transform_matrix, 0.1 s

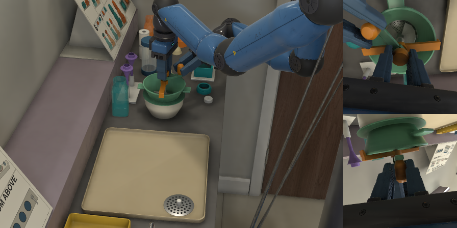R 421 -250 146, 63 70 -35, -74 67 0, 24. L 468 -211 148, 0 0 -100, 23 97 0, 27. Base. Camera 225 1249 1034, 12 -81 -58, -99 -16 3
right matrix: -0.232 -0.742 0.630 0.421 -0.256 0.671 0.696 -0.250 -0.939 0.000 -0.345 0.146; gripper: 0.024
left matrix: -0.974 0.225 -0.003 0.468 0.225 0.974 -0.003 -0.211 0.002 -0.004 -1.000 0.148; gripper: 0.027
base: 0.000 0.000 0.000

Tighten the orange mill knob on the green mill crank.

right matrix: -0.231 -0.742 0.630 0.421 -0.256 0.671 0.696 -0.250 -0.939 -0.001 -0.345 0.147
left matrix: -0.930 0.367 -0.003 0.468 0.367 0.930 -0.003 -0.211 0.002 -0.004 -1.000 0.147; gripper: 0.021
base: 0.000 0.000 -0.001
